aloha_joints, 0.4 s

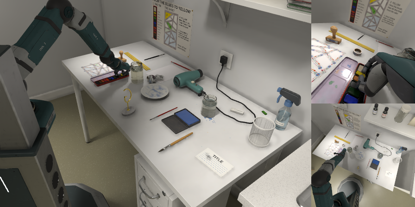R joints 34 49 98 -9 33, 610 -338 3, 32 18 -93, 50 -87 0, 2, tips 19 33 106, 19 57 107, 7 44 67. Torso joints 528. Base. Camera -684 -463 717, 81 -5 -58, -6 -100 1
[0.599, 0.848, 1.718, -0.159, 0.576, 0.02, 0.019, 0.033, 0.106, 0.019, 0.057, 0.107, 0.007, 0.044, 0.067, 0.528, 0.000, 0.000, 0.000]

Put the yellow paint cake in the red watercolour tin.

[0.599, 0.854, 1.715, -0.159, 0.575, 0.11, 0.018, 0.027, 0.107, 0.018, 0.063, 0.108, 0.007, 0.044, 0.067, 0.528, 0.000, 0.000, 0.000]
